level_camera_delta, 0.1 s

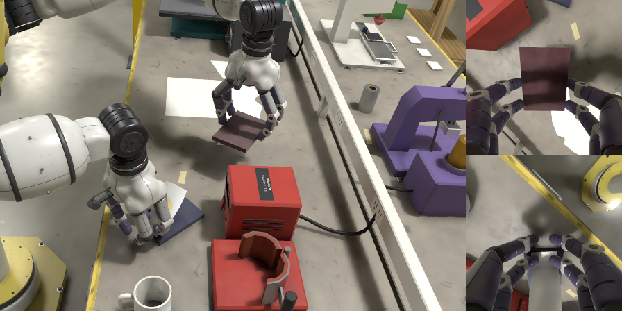R -129 927 785, 9 99 9, -71 0 71, 23, tips 30 -24 235, 29 24 235, -29 24 235, -29 -25 235. L 135 808 1126, 2 100 0, -88 2 47, 103, tips 30 65 235, 29 -64 234, -29 -64 235, -29 65 235. Camera 1842, 8 64 76, 99 -12 0

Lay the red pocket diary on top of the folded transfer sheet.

R500505500499500501499t500500500i500500500m500501501r500501500 L469493473500506503485t500481497i500528495m500528495r500472496
